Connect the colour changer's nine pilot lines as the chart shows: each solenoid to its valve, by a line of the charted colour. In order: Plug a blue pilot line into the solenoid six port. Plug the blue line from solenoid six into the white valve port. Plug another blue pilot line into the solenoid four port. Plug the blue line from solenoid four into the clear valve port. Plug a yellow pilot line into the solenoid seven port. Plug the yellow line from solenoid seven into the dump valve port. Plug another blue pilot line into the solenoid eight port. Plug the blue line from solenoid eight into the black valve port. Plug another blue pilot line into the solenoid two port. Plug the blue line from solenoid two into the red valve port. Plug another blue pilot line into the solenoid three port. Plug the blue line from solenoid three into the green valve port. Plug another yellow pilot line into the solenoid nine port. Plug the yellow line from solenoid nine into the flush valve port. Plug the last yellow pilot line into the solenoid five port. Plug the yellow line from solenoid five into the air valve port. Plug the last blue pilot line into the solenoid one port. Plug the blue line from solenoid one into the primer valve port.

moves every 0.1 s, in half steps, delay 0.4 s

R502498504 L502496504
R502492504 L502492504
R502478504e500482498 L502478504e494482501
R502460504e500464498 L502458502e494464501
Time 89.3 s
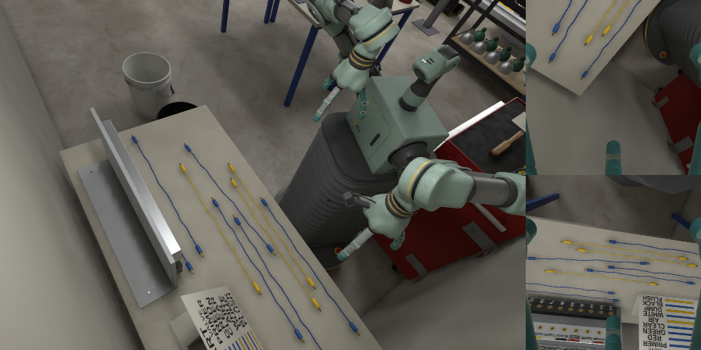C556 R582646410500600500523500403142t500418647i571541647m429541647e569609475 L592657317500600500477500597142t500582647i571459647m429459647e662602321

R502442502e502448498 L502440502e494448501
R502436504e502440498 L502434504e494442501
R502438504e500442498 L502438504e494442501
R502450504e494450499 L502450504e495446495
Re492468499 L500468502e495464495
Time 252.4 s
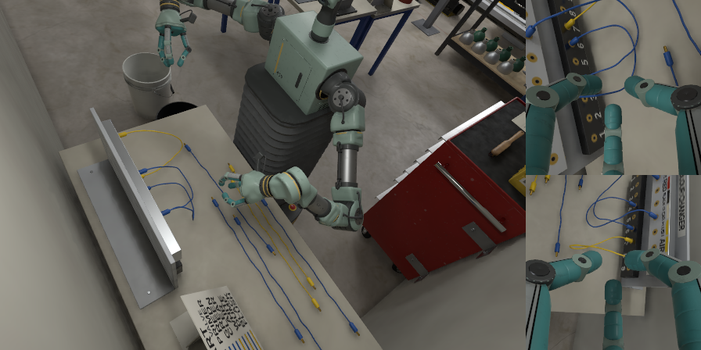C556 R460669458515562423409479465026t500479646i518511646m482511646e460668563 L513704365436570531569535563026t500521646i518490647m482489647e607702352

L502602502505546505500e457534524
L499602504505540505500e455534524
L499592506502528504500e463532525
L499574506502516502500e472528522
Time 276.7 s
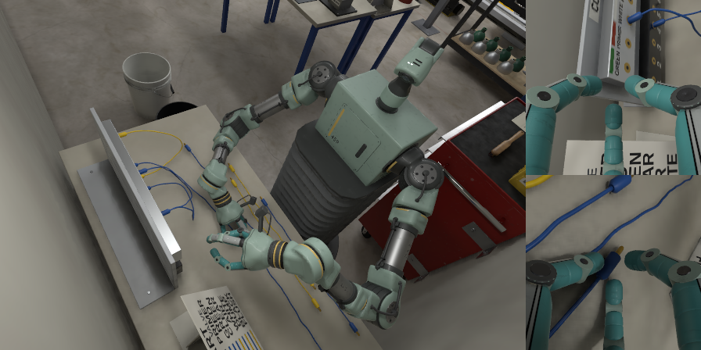C556 R533750344553562443458461418024t500481645i518511646m483511646e518720446 L507682314418550528547532582026t500521647i518489647m482490646e613691285

Rt500503501i496497500m504497500
Rt500499500i499499499m501498499
Rt500501499i495497497m504495497
R502496502t500502499i495497497m506494496
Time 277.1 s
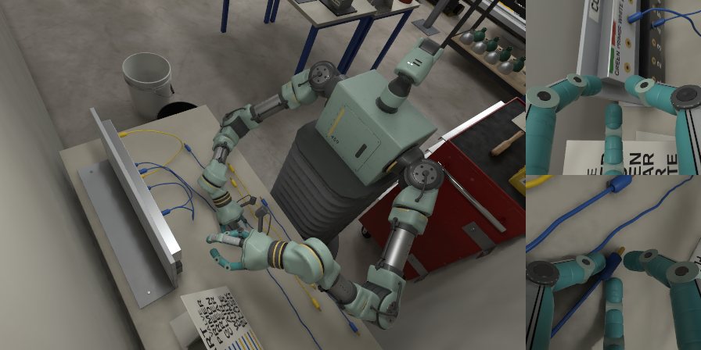C556 R533750344553563443458461418019t500484646i516509647m485510646e518721446 L507682314418550528547532582026t500521647i518489647m482490646e613691285

R502484502t500503499i495497497
R502466502i497498499
R502448500t500502499i499500500m503495498
R504442501t500501499i502501501m501496499
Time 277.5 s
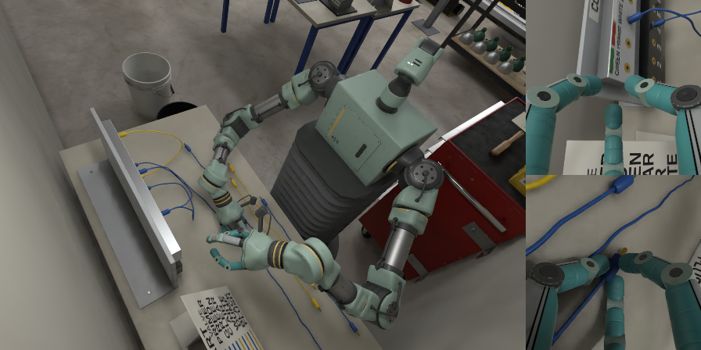C556 R533751344553562443458461418013t500487645i513507646m487510646e518721446 L507682314418550528547532582026t500521647i518489647m482490646e613691285

R504446501e485480492
R504458501t500502499e489486491
Re495492491
hold
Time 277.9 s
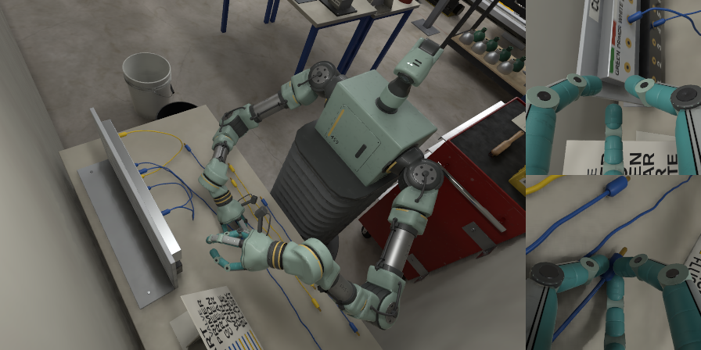C556 R533747344553563443458461418009t500486646i508504643m488509646e517719446 L507682314418550528547532582026t500521647i518489647m482490646e613691285

hold
hold
hold
R497478506
